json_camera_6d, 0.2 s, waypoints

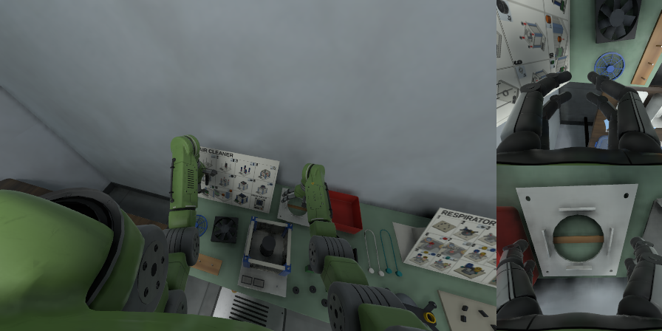R 264 190 889, 0 62 78, -96 -21 17, 126, tips 18 -83 141, 18 83 142, -18 83 142, -18 -83 141. L -213 94 782, 0 62 78, -21 77 -61, 23, tips 19 20 147, 18 -20 146, -18 -20 146, -18 20 146. Base. Head 16 52. Camera 883, 0 -62 -79
{"right": {"position": [0.264, 0.190, 0.889], "rotation": [-0.265, 0.754, -0.601, -0.964, -0.205, 0.168], "gripper": 0.126, "thumb": [0.018, -0.083, 0.141], "index": [0.018, 0.083, 0.142], "middle": [-0.018, 0.083, 0.142], "ring": [-0.018, -0.083, 0.141]}, "left": {"position": [-0.213, 0.094, 0.782], "rotation": [0.978, 0.164, -0.129, -0.209, 0.768, -0.606], "gripper": 0.023, "thumb": [0.019, 0.020, 0.147], "index": [0.018, -0.020, 0.146], "middle": [-0.018, -0.020, 0.146], "ring": [-0.018, 0.020, 0.146]}, "base": [0.000, 0.000, 0.000], "head": [0.277, 0.901]}

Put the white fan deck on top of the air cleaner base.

{"right": {"position": [0.265, 0.190, 0.888], "rotation": [-0.266, 0.754, -0.601, -0.964, -0.205, 0.168], "gripper": 0.126, "thumb": [0.018, -0.083, 0.142], "index": [0.018, 0.083, 0.142], "middle": [-0.018, 0.083, 0.142], "ring": [-0.018, -0.083, 0.142]}, "left": {"position": [-0.213, 0.094, 0.782], "rotation": [0.978, 0.165, -0.128, -0.209, 0.767, -0.606], "gripper": 0.023, "thumb": [0.019, 0.020, 0.146], "index": [0.018, -0.020, 0.146], "middle": [-0.018, -0.020, 0.146], "ring": [-0.018, 0.020, 0.146]}, "base": [0.000, 0.000, 0.000], "head": [0.275, 0.901]}
